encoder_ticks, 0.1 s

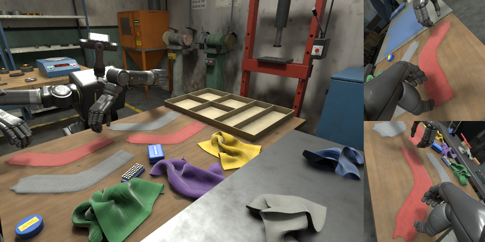R joints 81 108 -43 102 126 -77 -39, 402 -484 874, 0 1 -100, 77 64 0, 46, tips 15 17 124, 21 77 125, 4 78 125, -12 78 122, -28 80 109. L joints 123 -4 -79 72 101 -66 -4, 511 -210 877, 0 0 -100, -15 99 0, 46, tips 15 -17 124, 21 -78 126, 4 -77 125, -12 -78 122, -28 -80 109. Torso joints 80. Base. Camera 1329 -550 1272, -64 65 -42, 72 70 -2
2966,3273,1557,3208,3484,1170,1600,46,15,17,124,21,77,125,4,78,125,-12,78,122,-28,80,109,3442,2007,1146,2865,3200,1300,2004,46,15,-17,124,21,-78,126,4,-77,125,-12,-78,122,-28,-80,109,80,0,0,2048

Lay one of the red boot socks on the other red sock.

2968,3284,1497,3219,3490,1216,1556,46,15,16,124,21,77,125,4,78,125,-12,78,122,-27,80,109,3440,1978,1088,2836,3239,1348,1957,46,15,-16,124,21,-78,126,4,-77,125,-12,-78,122,-28,-80,109,80,0,0,2048
